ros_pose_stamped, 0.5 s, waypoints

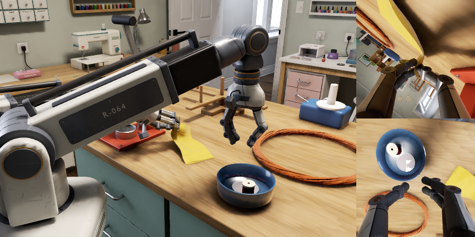R 234 -622 1003, 0 -1 -100, 60 80 -1, 25, tips 0 -22 145, 12 20 147, -12 20 147. L 460 -451 944, 40 -77 -50, 54 64 -55, 0, tips 0 8 146, 12 -5 147, -12 -5 147. Camera -485 -453 1346, 93 -1 -37, -1 -100 0
right_pose: {position: {x: 0.2345, y: -0.6218, z: 1.0033}, orientation: {x: 0.315, y: 0.949, z: -0.004, w: 0.001}}
right_gripper: {position: 0.0250}
right_thumb: {thumb_x: 0.0000, thumb_y: -0.0218, thumb_z: 0.1455}
right_index: {index_x: 0.0115, index_y: 0.0201, index_z: 0.1468}
right_middle: {middle_x: -0.0115, middle_y: 0.0205, middle_z: 0.1468}
left_pose: {position: {x: 0.4597, y: -0.4510, z: 0.9444}, orientation: {x: 0.175, y: 0.849, z: -0.389, w: 0.313}}
left_gripper: {position: 0.0000}
left_thumb: {thumb_x: 0.0000, thumb_y: 0.0083, thumb_z: 0.1458}
left_index: {index_x: 0.0115, index_y: -0.0049, index_z: 0.1472}
left_middle: {middle_x: -0.0115, middle_y: -0.0053, middle_z: 0.1468}

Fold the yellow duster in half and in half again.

right_gripper: {position: 0.0256}
right_thumb: {thumb_x: 0.0000, thumb_y: -0.0214, thumb_z: 0.1455}
right_index: {index_x: 0.0115, index_y: 0.0204, index_z: 0.1467}
right_middle: {middle_x: -0.0115, middle_y: 0.0204, middle_z: 0.1469}
left_pose: {position: {x: 0.4379, y: -0.4575, z: 0.9575}, orientation: {x: 0.313, y: 0.768, z: -0.379, w: 0.410}}
left_thumb: {thumb_x: 0.0000, thumb_y: -0.0014, thumb_z: 0.1412}
left_index: {index_x: 0.0115, index_y: 0.0032, index_z: 0.1437}
left_middle: {middle_x: -0.0115, middle_y: 0.0013, middle_z: 0.1434}
